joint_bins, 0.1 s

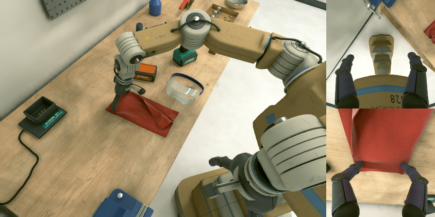R joints 97 39 -114 52 -70 6 55, 511 -487 16, 14 -13 -98, 64 77 -1, 92, tips 0 -51 146, 0 57 146. L joints 147 -14 -117 75 -63 62 -89, 347 5 277, 0 0 -100, 0 -100 0, 126, tips 0 75 146, 0 -74 147. Torso joints 509. Camera 536 38 709, -22 -52 -82, -96 27 9

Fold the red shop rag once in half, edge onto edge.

128 128 128 128 128 128 128 203 128 126 128 128 130 128 128 128 128 128 128 128 128 255 128 128 128 128 128 128 128
